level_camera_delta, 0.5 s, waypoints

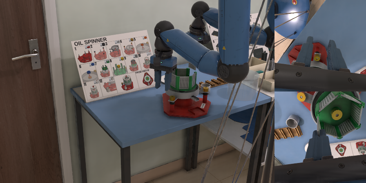R 247 529 1512, -7 99 12, -87 0 -50, 2. L 98 566 1290, 0 100 0, -86 0 51, 32. Base. Camera 749, 0 42 91, 100 1 0

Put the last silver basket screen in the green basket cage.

R500517499500500500498 L500500500 B500500500
